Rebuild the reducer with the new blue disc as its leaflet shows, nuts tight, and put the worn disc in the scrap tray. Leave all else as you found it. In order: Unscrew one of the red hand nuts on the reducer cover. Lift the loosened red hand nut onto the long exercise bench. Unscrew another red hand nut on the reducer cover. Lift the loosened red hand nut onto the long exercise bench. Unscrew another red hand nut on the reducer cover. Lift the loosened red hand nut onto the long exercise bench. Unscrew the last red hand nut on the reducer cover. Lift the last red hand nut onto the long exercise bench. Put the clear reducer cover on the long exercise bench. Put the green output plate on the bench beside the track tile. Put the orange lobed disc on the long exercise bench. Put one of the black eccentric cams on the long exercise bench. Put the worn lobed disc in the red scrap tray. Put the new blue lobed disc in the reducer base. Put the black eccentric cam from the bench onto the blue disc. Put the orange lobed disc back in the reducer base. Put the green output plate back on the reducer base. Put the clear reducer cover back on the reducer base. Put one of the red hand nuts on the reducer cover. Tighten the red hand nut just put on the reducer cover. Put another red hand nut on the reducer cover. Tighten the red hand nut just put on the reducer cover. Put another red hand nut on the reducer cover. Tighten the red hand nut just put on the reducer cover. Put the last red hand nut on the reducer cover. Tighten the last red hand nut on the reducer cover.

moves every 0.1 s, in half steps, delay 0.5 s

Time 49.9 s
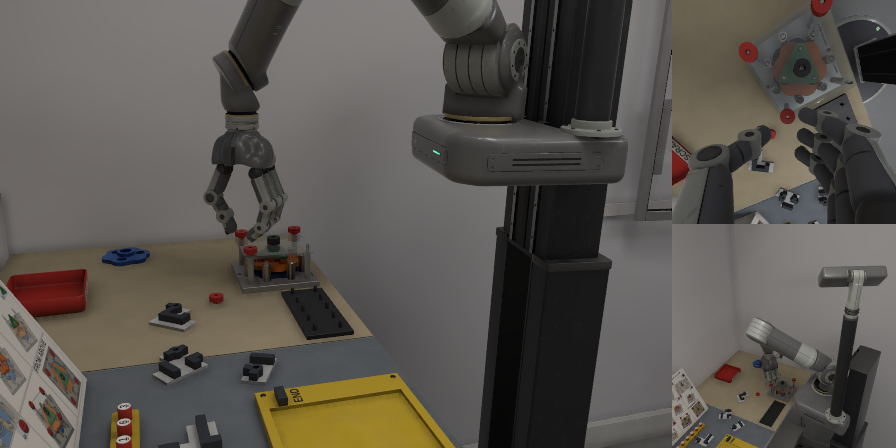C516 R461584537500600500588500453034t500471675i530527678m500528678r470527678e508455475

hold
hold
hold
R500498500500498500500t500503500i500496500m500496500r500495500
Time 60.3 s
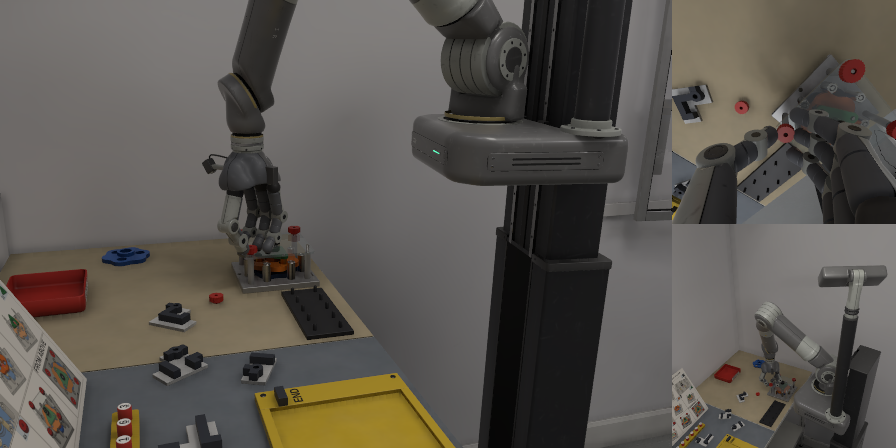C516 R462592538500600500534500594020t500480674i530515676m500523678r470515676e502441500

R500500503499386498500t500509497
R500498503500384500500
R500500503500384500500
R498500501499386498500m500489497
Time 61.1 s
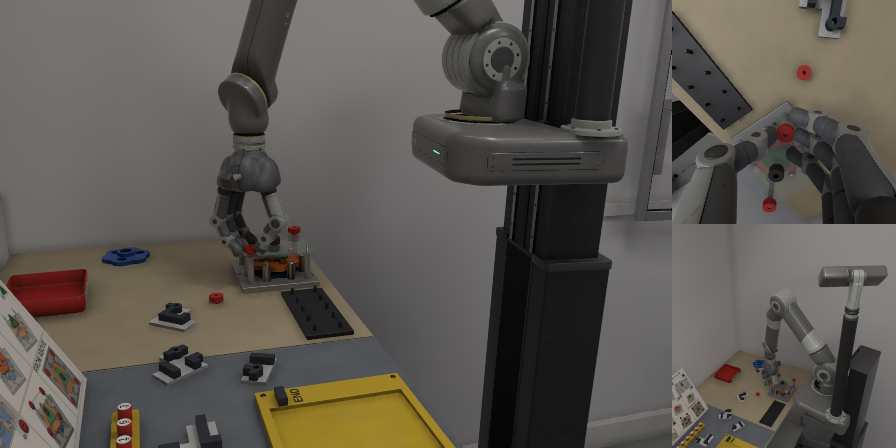C516 R463592538500600501401500513020t500480674i530515676m500523678r470514676e502433524

R498500501499386498500
R498500501500386500500
R499500498500384500500e502502533
R499500498500384500500
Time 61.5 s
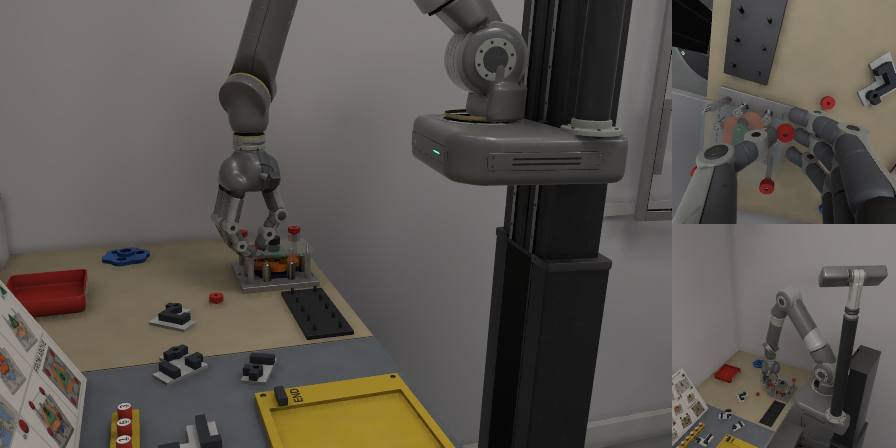C516 R463592539500600501427500431020t500480674i530514676m500523679r470514676e502433534

R499500498500386500500
R499500498500386500500
R499500498500384500500
R500500500500384500500
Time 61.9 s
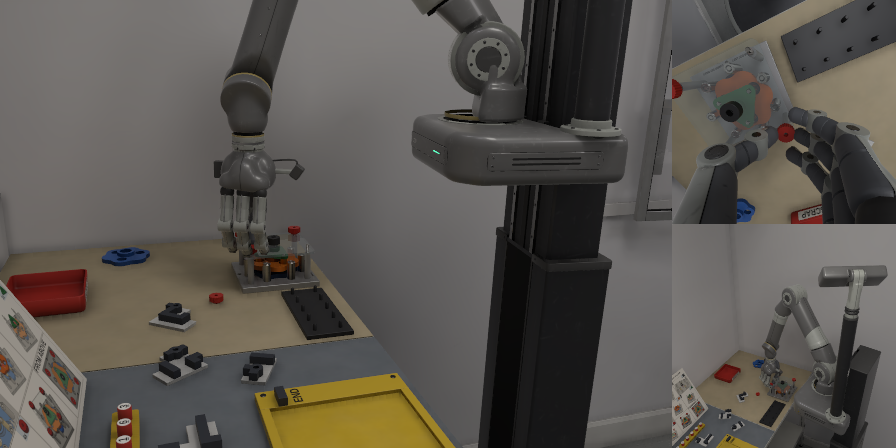C516 R462592539500600500496500400020t500480674i530514676m500523679r470514676e503433541

R502500499500388500500
R502500499500410500500
R500500500500438500500
R500500500500468500500
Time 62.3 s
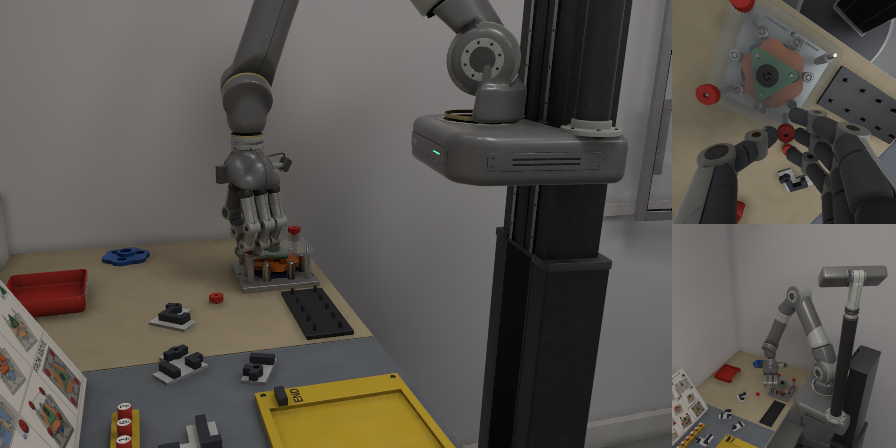C516 R462592539500600500582500443020t500480674i530514676m500523679r470514676e503434552

hold
R501500502500500500500
hold
Rt500507498m500489497r500499500
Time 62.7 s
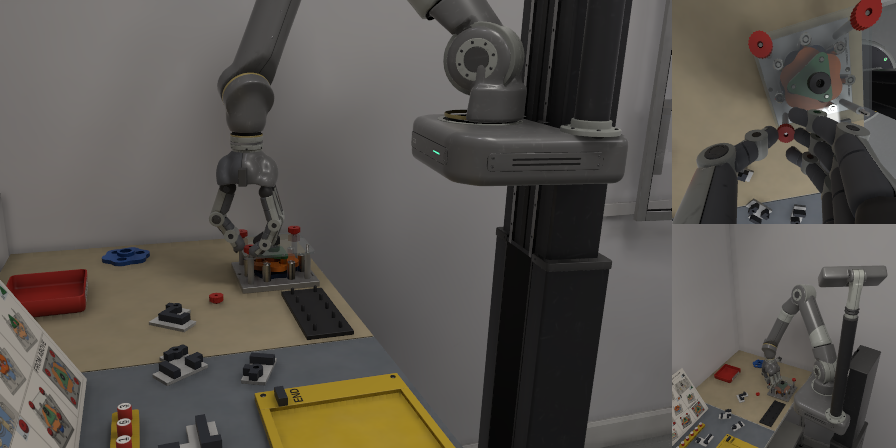C516 R462592538500600500600500509019t500480674i530514676m500523679r470514676e504436559

R501500502500502500500t500503499m500496499
R501500502500504500500t500499500m500501500r500501500
R501500502500512500500t500498500i500502500m500502500r500503500
R500500503500524500500t500497500i500504500m500503500r500504500
R500500500500556500500t500496500i500505500m500504500r500505500e496494474
R500500500500590500500i500504500m500503500
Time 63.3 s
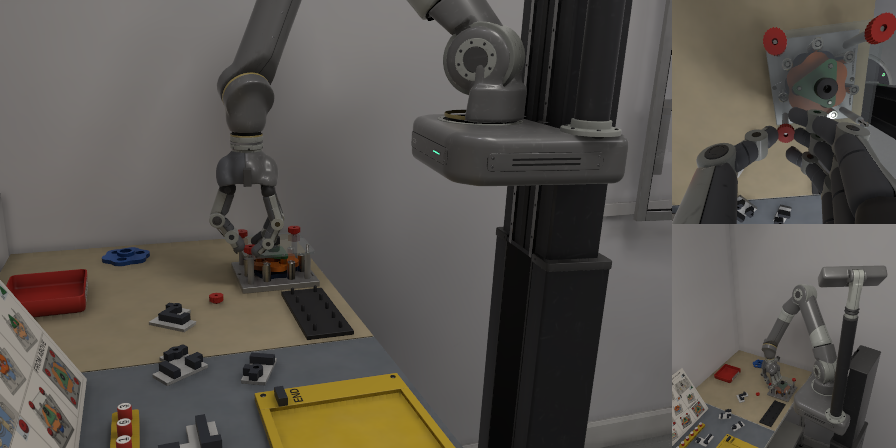C516 R462592538500600500599500513020t500480675i530514676m500523679r470514676e504436559

R500500500500606500500t500497500i500506501r500506501
R501500502500610500500t500497501i500506502m500499500r500506502
R501500502500610500500i500506502m500499499
R501500502500610500500t500498501r500504501
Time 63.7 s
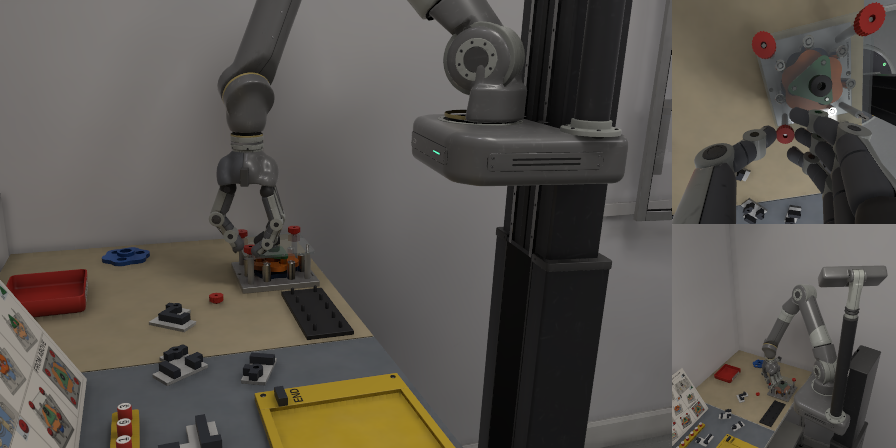C516 R462592539500600500599500489026t500477675i530517676m500526679r470517676e503435557

R501498502500612500500
R503498500500610500500t500499500e499496453
R502500499500610500500i500501500
R502500499502610499500t500499500
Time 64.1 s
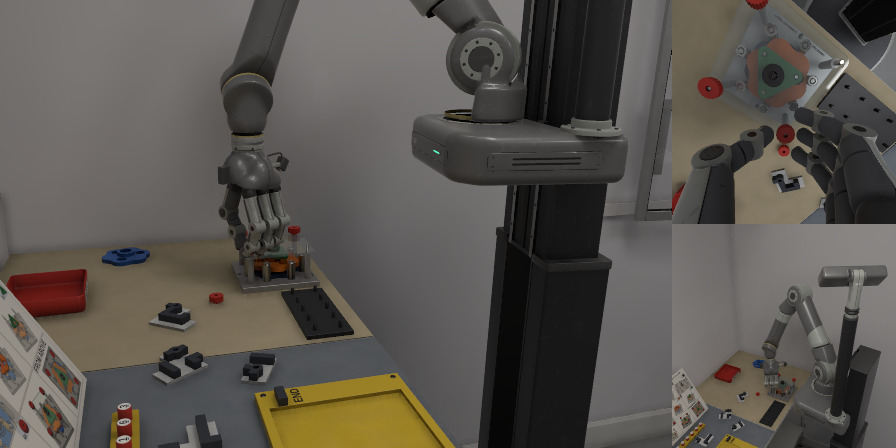C516 R462592539500600500559500419030t500473675i530524677m500527679r470524677e503433549

R502500499502610499500
R502500499500610500500
R502500499500610500500
R502500499500608500500
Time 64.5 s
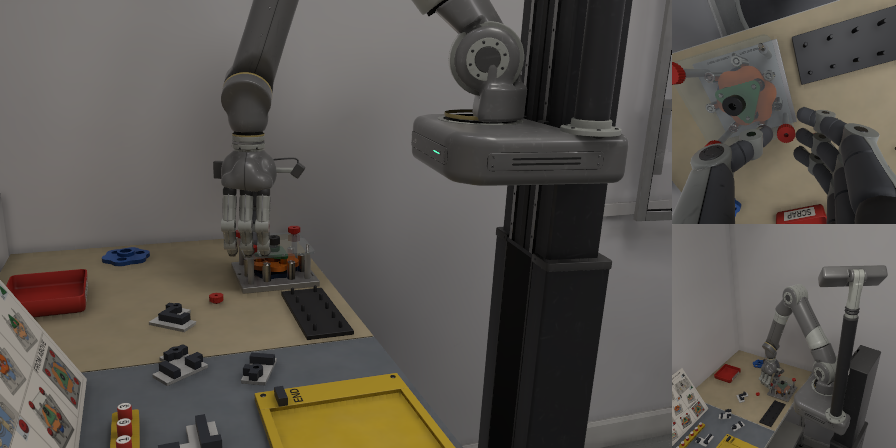C516 R462592539500600500477500403031t500472676i530525678m500526678r470526678e503432540

R500500497500608500500
R502500499500610500500
R502500499500610500500
R500500497500610500500
